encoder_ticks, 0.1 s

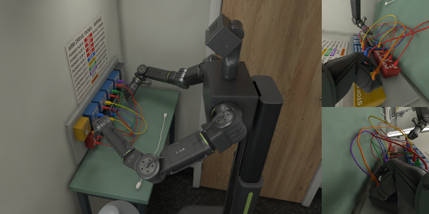R joints 26 42 6 47 84 -75 -136, 543 -499 923, 59 -7 -80, 13 99 1, 3, tips 15 28 91, 16 48 92, 6 38 53, -8 36 47, -18 35 43. L joints 59 17 -62 76 70 -48 -70, 625 -42 1046, 61 -12 -79, 19 98 0, 3, tips 16 -27 91, 16 -48 92, 6 -38 53, -8 -36 47, -19 -35 43. Torso joints 854. Base. Camera 282 982 1975, 3 -80 -60, -100 -3 0
2347,2527,2117,2577,3006,1191,503,3,15,28,91,16,48,92,6,38,53,-8,36,47,-18,35,43,2716,2246,1341,2914,2848,1504,1254,3,16,-27,91,16,-48,92,6,-38,53,-8,-36,47,-19,-35,43,854,0,0,2048

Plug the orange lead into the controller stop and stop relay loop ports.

2357,2531,2106,2563,3012,1189,497,0,16,33,89,17,43,89,6,38,53,-8,36,48,-18,35,44,2718,2243,1342,2906,2854,1500,1250,0,17,-32,89,16,-44,90,6,-38,54,-8,-36,47,-18,-34,44,855,0,0,2048
